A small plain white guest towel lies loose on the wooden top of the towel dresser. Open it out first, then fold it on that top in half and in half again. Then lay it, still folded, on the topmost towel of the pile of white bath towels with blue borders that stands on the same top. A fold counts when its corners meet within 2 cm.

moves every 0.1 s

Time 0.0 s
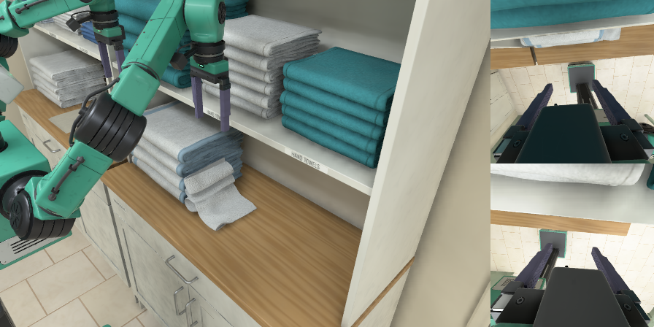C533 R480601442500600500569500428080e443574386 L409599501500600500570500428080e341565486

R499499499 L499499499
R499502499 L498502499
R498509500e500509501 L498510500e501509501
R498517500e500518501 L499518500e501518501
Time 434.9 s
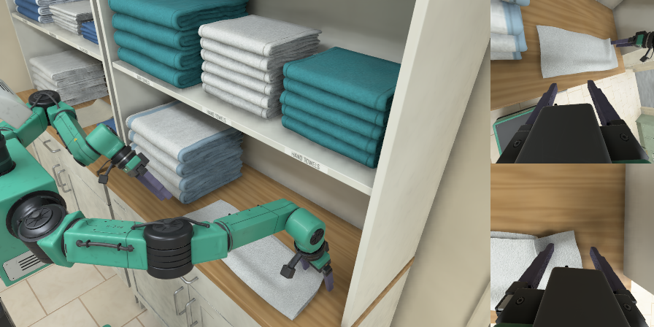C533 R547699416525594524562504421074e463629374 L442672464567572483547441434061e343628520

R499486494
R495485496501500501500
R491485498502499502505
R490486499502498503500
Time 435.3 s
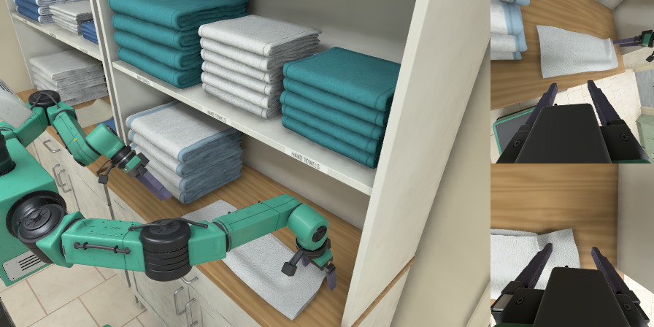C533 R546693414523594525562506422079e463627371 L442672464567572483547441434061e343628520

R490487498502499503500
R493492499
hold
hold
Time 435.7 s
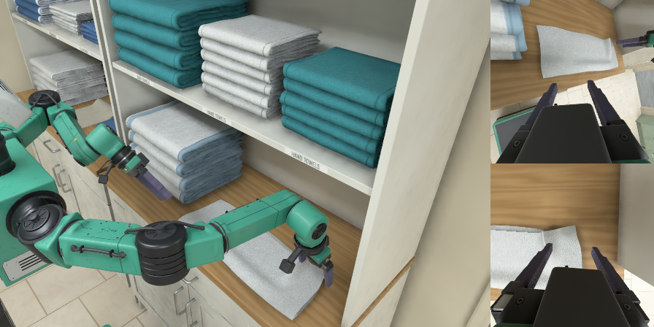C533 R543690414520594527563509422079e462627369 L442672464567572483547441434061e343628520

hold
R500499505499500498474
R502500510498500497460
R503501512497500496460
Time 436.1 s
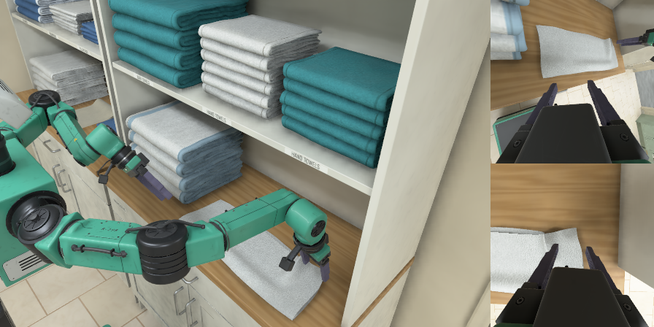C533 R544690416522594526563507422040e462627370 L442672464567572483547441434061e343628520

R504502511497500495460
R504502511497500495500
R503502510497500496500
R501507509
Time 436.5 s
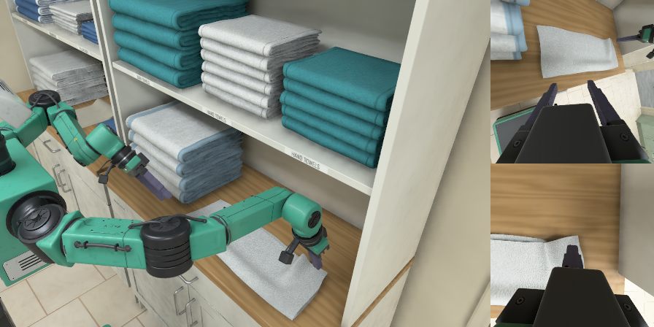C533 R546692420528594522563499422000e463627374 L442672464567572483547441434061e343628520

R498513507
R497515506
R496514505
R497511503
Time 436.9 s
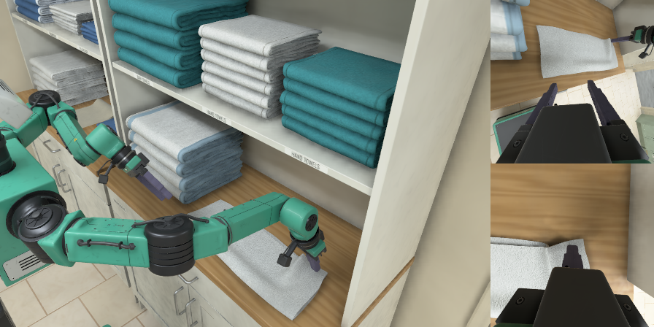C533 R546698423528593521563499422000e464629375 L442672464567572483547441434061e343628520

R498509500
R500504497e501498505
R503500495e500498505
R504500493
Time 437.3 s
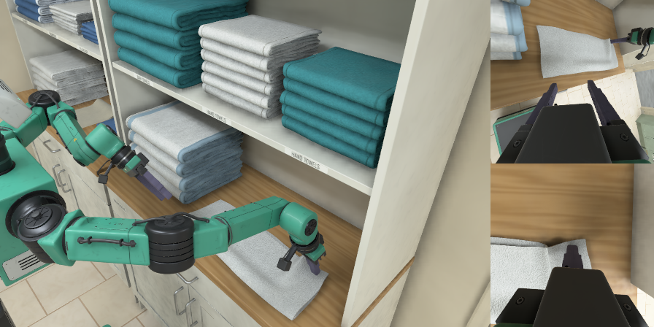C533 R546700423529593521563499422000e464629376 L442672465567572483546441434061e343627520

R504501493
R504500492
R504499492
R504499493
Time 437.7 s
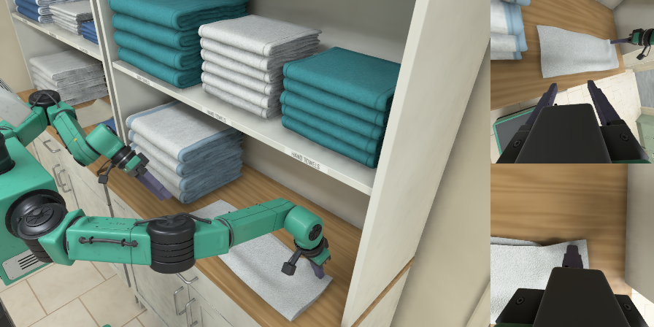C533 R549701420528593522563499422000e464630378 L442672465567572483547441434061e343627520

R504500493
R502500495
hold
hold
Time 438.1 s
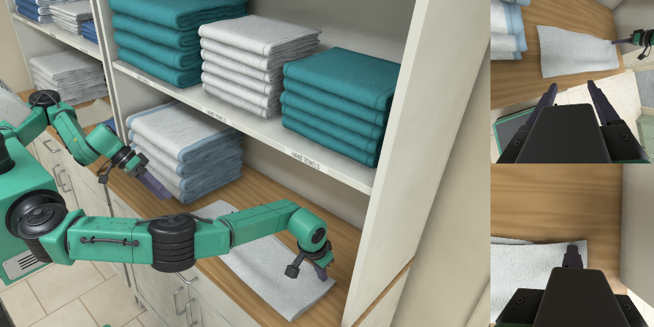C533 R550701418528593522563499422000e464630379 L442672465567572483547441434061e343627520

R499496500
R499491499500500499530
R497486498
R494485496500500500540
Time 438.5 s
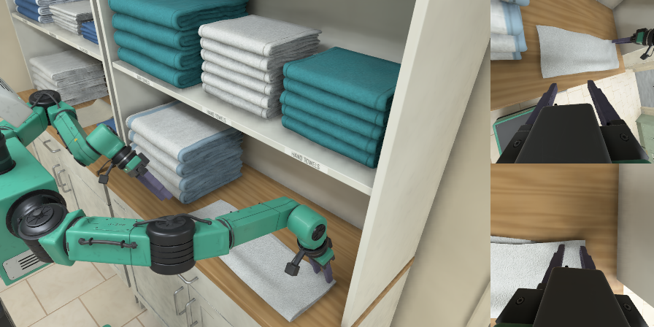C533 R550697417529593521563498422040e464629376 L443672464567572483547441434061e343627520

R493489495501500502517
R493496495503500503523
R493500495503500503500
R493501495503500503516
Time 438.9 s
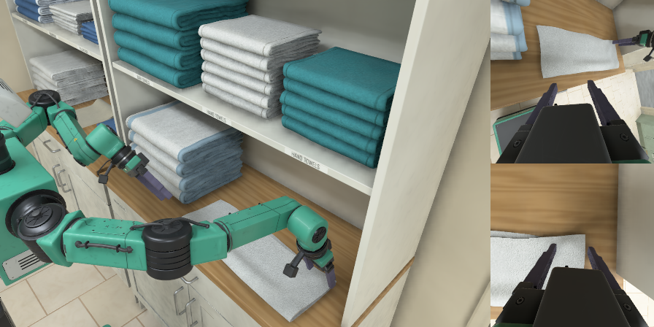C533 R547696415525594525563503422077e463629373 L442672465567572483547441434061e343627520

R492500495503500504500
R492501494503500504500
R495506496
R498511499
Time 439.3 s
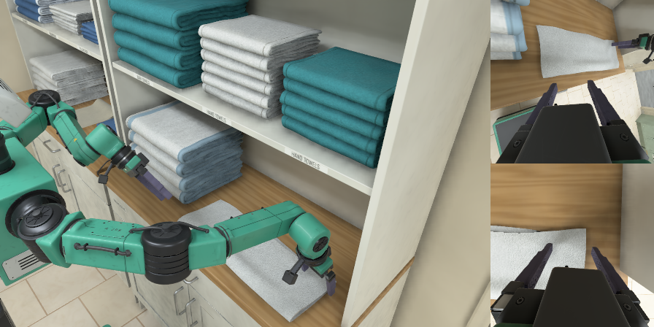C533 R546698413521594528563509423079e463629372 L442672464567572483547441434061e343627520

R498513501
R498511500500500500488
R497506501501500500500
R496502503501500500479
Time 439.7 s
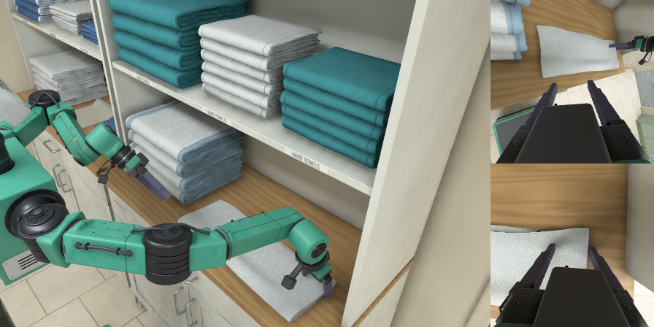C533 R545702414521593529563510423058e463631372 L442672464567572483546441434061e343627520

R496502503501500501500
R496501503500500501490
R495501504501500501490
R495502504501500501491
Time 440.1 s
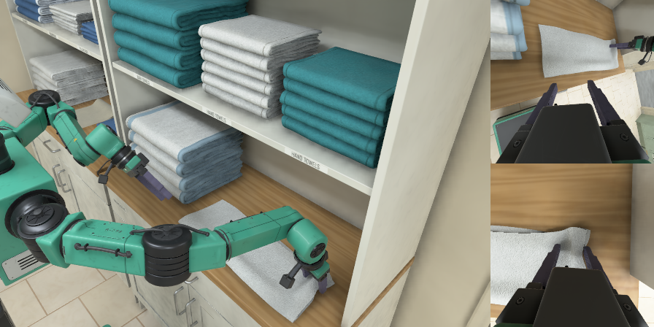C533 R544702415520593531562512423039e463631372 L442672464567572483547441434061e343627520

R495502505501500502500
R495502504501500502492
R495502505502499502500
R495502504502499502490
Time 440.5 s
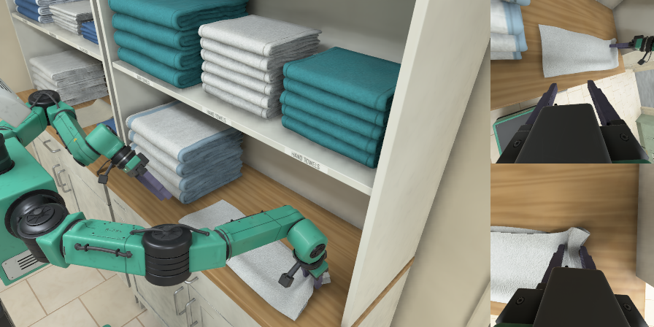C533 R543702417517593534562516424022e463631372 L442672464567572483547441434061e343627520

R494501505503500503490
R495502504503500503490
R495501504502500502490
R495501504500500501492
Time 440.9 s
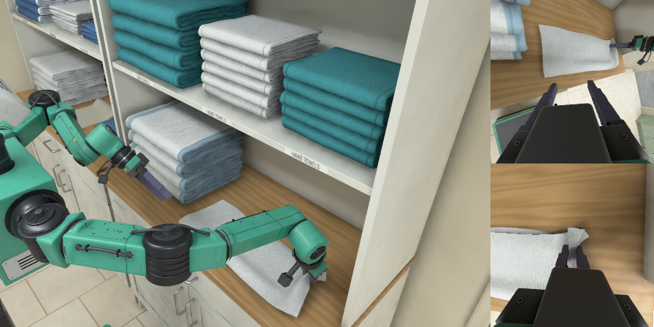C533 R541701419515592537562521424012e463631373 L442672464567572483547441434061e343627520

R494501504498500500500
R494501503496500498494
R495501503494500496494e498493496
R496502502493500495495
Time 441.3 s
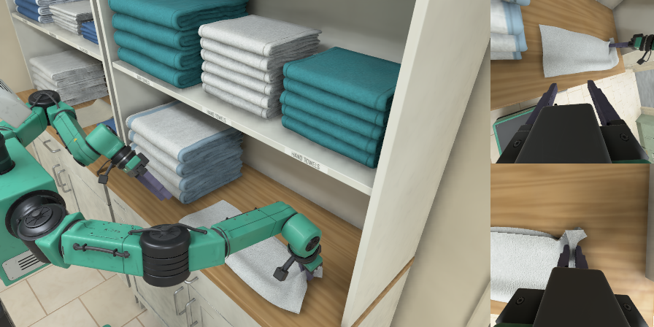C533 R540701420518593532562514423010e463630371 L442672464567572483547441434061e343628520

R497502500493500495500
R498502499494500495500
R499502498496500497500
R499502498
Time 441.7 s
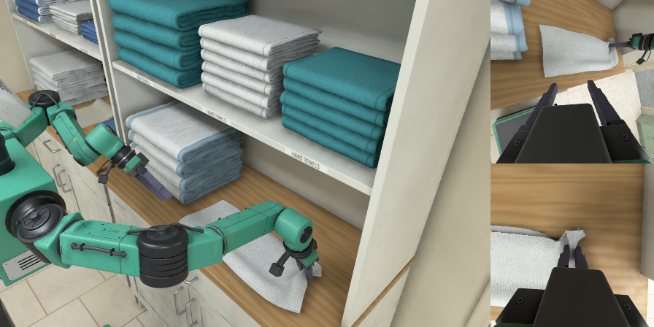C533 R540701421523594526563506422010e462629369 L442672465567572483546441434061e343628520

hold
hold
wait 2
R497493500498500498500
R495483502497500497500
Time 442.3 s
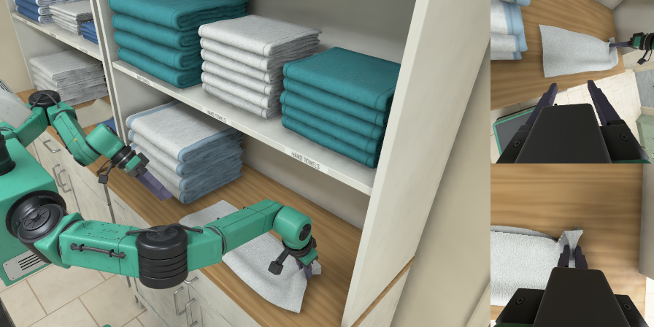C533 R539699421524594525563504422010e462628368 L442672465567572483547441434061e343628520

R493475504498500496500
R490472507499499496500
R488472509500499496500
R487472511501498496500
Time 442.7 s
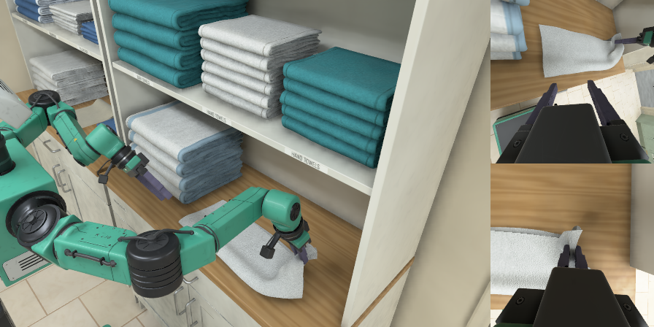C533 R535688424530592524564500423010e460627363 L442672464567572483547441434061e343628520

R485473513502498496500
R482474515503498497500
R480475517503497497500
R479477519503497497500
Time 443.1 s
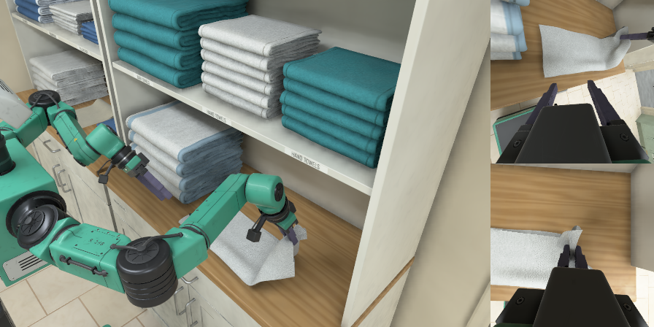C533 R528677430533590530566500425010e457627358 L442672464567572483547441434061e343628520

R478479521503497497500
R477482521502497497500
R477484522502497498500
R477486522502497499500e501492504
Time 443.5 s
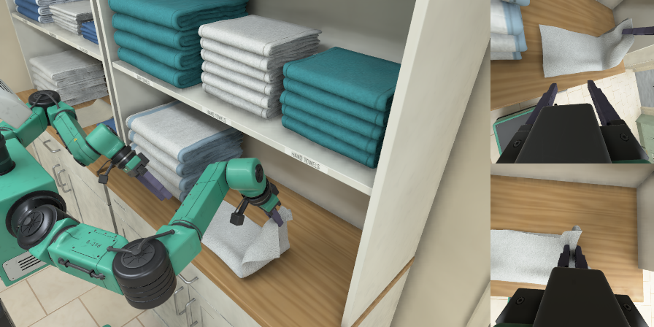C533 R519670440535587534568501427010e457626357 L442672464567572483547441434061e343628520

R477489523502498499500
R476491523
R476493522501498499500
R479494520
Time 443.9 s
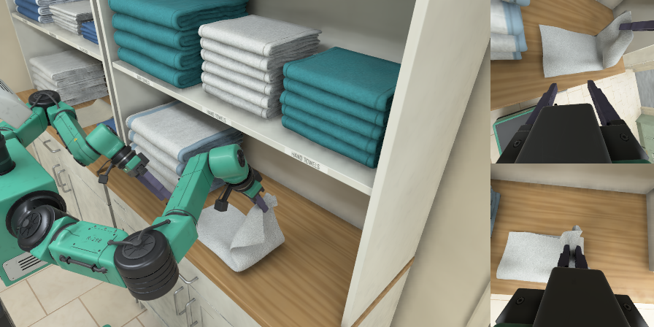C533 R510667449536586536570501428010e457624359 L442672465567572483547441434061e343628520

R486496513501499500500
hold
hold
hold
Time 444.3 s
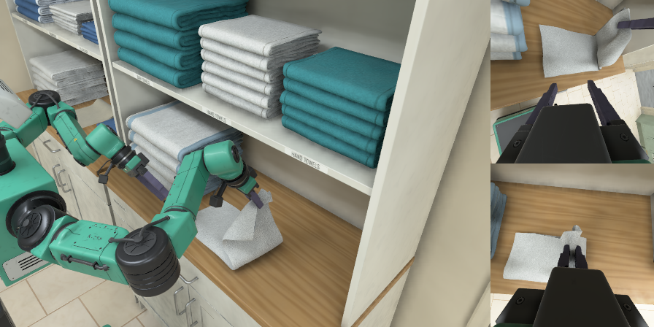C533 R507666451536586537570502428010e458623360 L442672464567572483547441434061e343628520

R499499500500499500500
hold
R498499500
hold
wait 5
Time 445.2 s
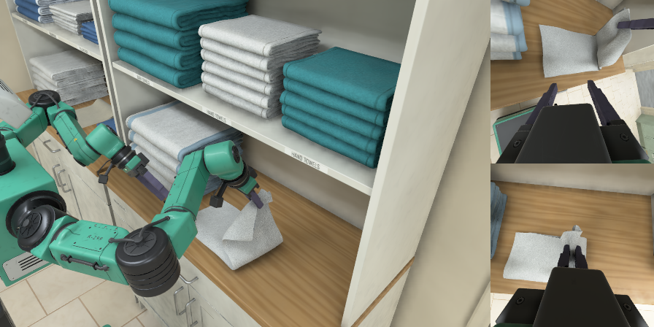C533 R507666451536586537570502428010e458623360 L442672465567572483547441434061e343628520

L506501490507502495503
L512502480513504491508
L515503475514505489500
L516502475514505488504e532507489
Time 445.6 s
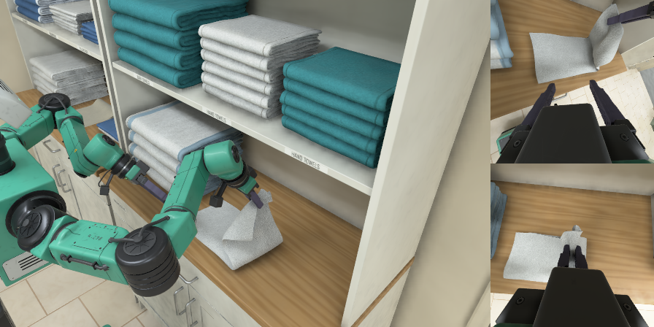C533 R507666451536586537570502428010e458623360 L447673458573567490538447424069e352630518

L515502475514505488500
L514501475515505488505
L515502476515505489500
L518503477515505490500
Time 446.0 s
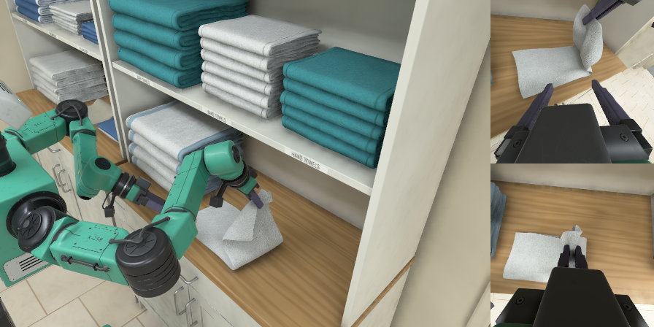C533 R507666451536586537570502428010e458623360 L454675448583556497524460411078e367633512

L523506480516504491500e533503476
L528508484516502492500e532501472
L532510486517501493500e531503468
L534511488517500493500e529505466
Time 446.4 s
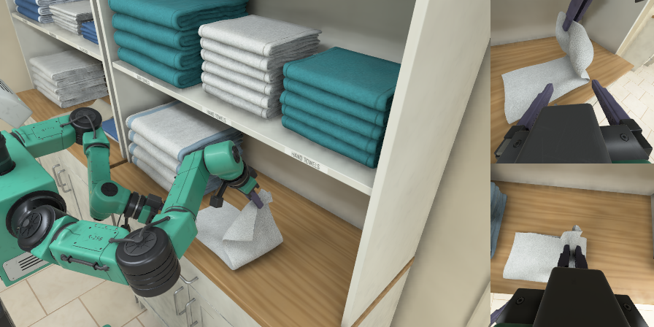C533 R507666451536586537570502428010e458623360 L467678440589545507517481403078e381634500

L533510490515500494500e524505467
L531509493513500495500e519505470
L527509497509500497500e511505478
L524509501e506514486
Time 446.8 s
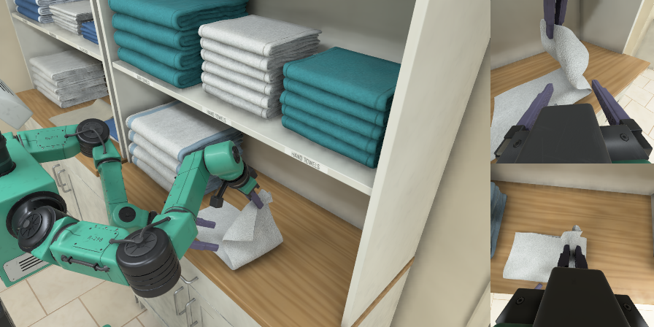C533 R507666451536586537570502428010e458623360 L481683437592536515516499401078e389637487

L522508503501501500500e503519491
L521509505
L521508505500500500500e502515490
L521509504e501518489
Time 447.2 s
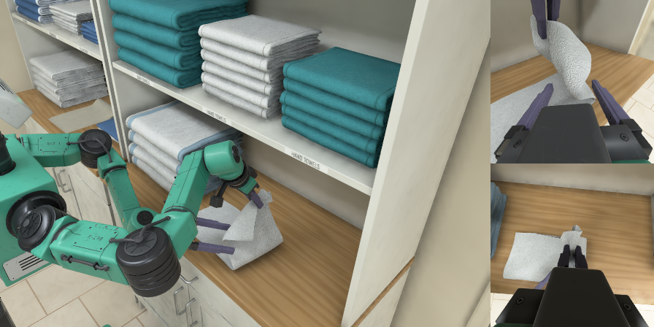C533 R507666451536586537570502428010e458623360 L491686438592536515516501401078e390643483

L521509505e500518489
L519506505e500517489
L510496505
L500487504499500500495
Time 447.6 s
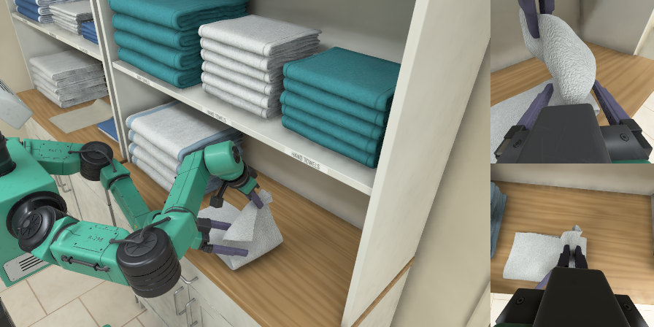C533 R508666451536586537570502428010e458623360 L499688439592536515516501401078e391649479

L495480505
L493480504500500500491
L494479503500500500500
L494480502500500500490
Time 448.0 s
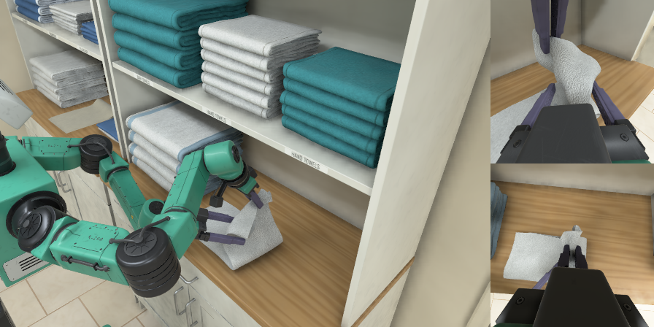C533 R507666451536586537570502428010e458623360 L496680440592536515516500401069e390646483

L493480503
L492480503500500500490e498489508
L492480503e499486507
L493481502
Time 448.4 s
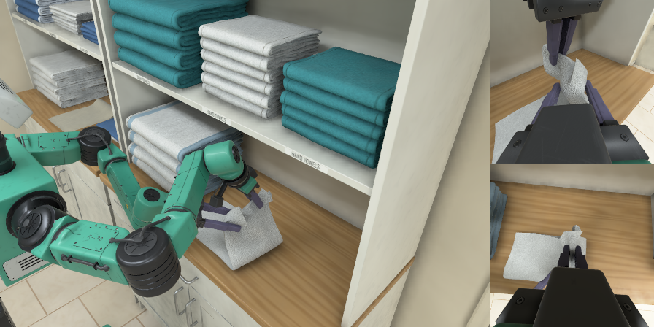C533 R507666451536586537570502428010e458623360 L494672441592536515515500401049e389641486

L495488502
L498495501
L499498500
hold
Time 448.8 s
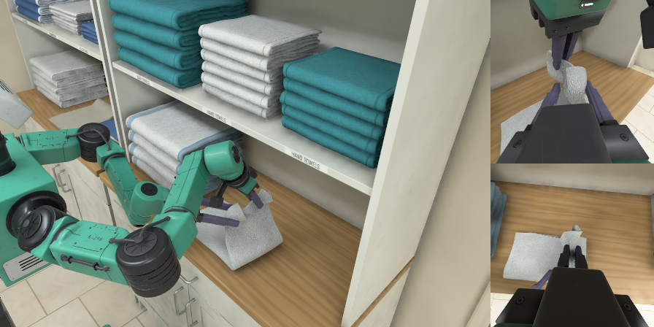C533 R507666451536586537570502428010e458623360 L493669442592536515516500401049e389639488

hold
hold
L498499500
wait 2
L501500501500500499481
L503501501500500499460
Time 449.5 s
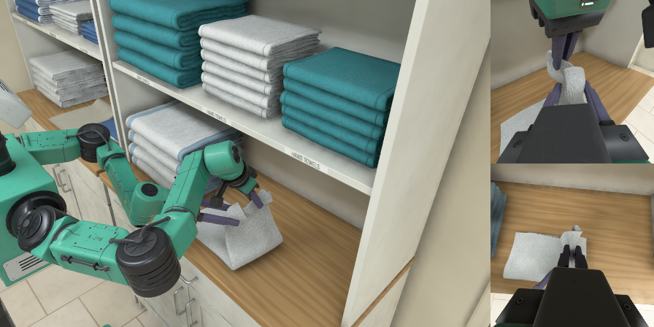C533 R507666451536586537570502428010e458623360 L494669442592536515516500401028e389640487

L503501501
L502500501
L501500501
hold
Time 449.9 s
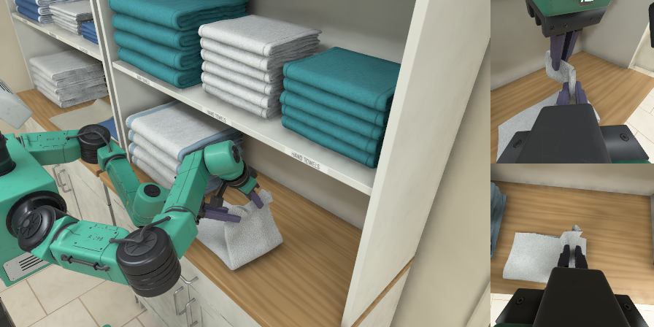C533 R508666451536586537570502428010e458623360 L495670442592536515515500401011e389640487

L499499501499499500497
L499499501499499500495
L499499500500500500495
hold
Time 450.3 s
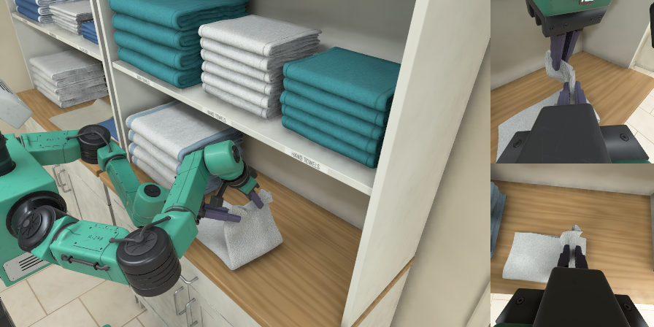C533 R508666451536586536570501428010e458623361 L495670442592536515516500401008e389640486

hold
R497499501 L497499501
R492500507 L489500505500497500500
R487502514500499501500 L481502510499494500500
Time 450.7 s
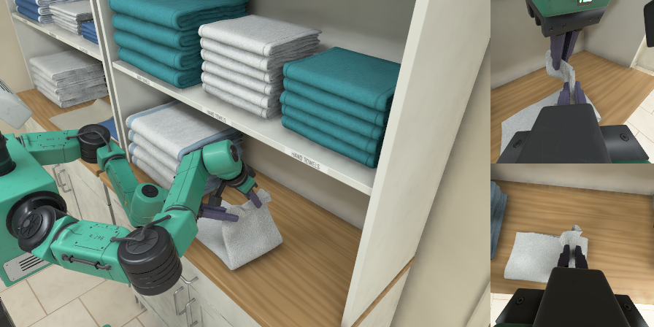C533 R506667453535586536570501428010e458623361 L492670444592536517518501402008e388640487

R485504517 L477504512499493500500
R486505518500499501500 L476505512500493500500e495503508
R487507518499499501500 L475506512500493500500e494503509
R487508518499500501500 L475508512499493500500e494503509
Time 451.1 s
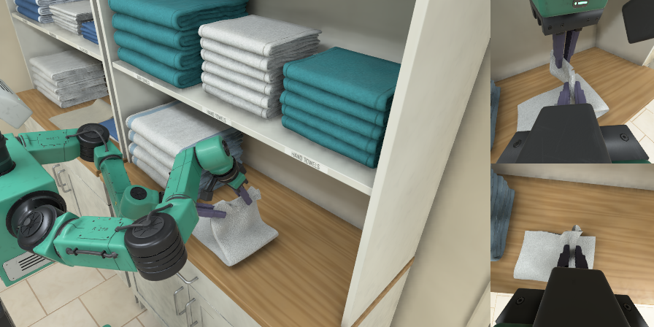C533 R499671460533588534570502429010e460620367 L483673450589536527529500404008e386642492

R488509519499500501500 L474510512499493501500
R489511519499500501500 L473511512500493501500
R491512519499500501500e504494521 L473513511500494501500
R493513518499500501500 L474514510499494501500
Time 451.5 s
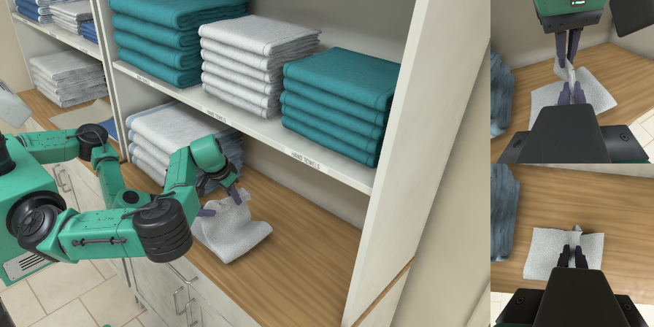C533 R492677467528591531570502429011e462618375 L475678457586537535538500407008e383644495

R496513517499500500500 L475514509499494501500
R498515515499500500500 L475515507499494502500
R500515514499500499500 L476515506499494502500e495507504
R502515513500500499500 L477515505498494502500e496506503
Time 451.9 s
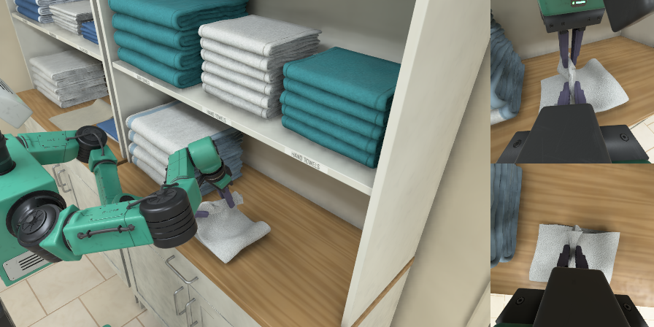C533 R487685473524593527570502429011e463618382 L470684463582539542545500411008e380647498

R504516513500500499500 L477516504498494501500
R505515512500500498500 L477515503499495501500
R499499500500499500500 L499499500500500500500
R500495498 L501496497500501500500
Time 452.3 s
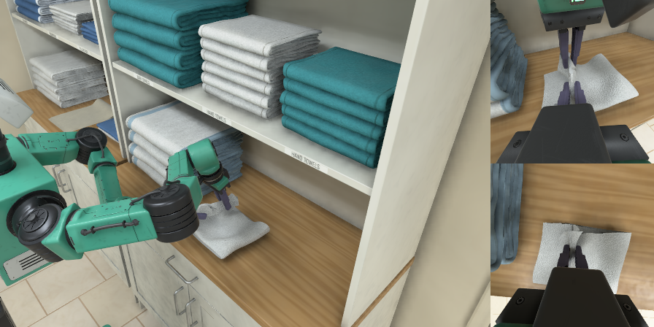C533 R484687475522594526570503429010e463619387 L469687465581540543546500411008e379649499

R500500498500499500500
L496500502
hold
R502499499
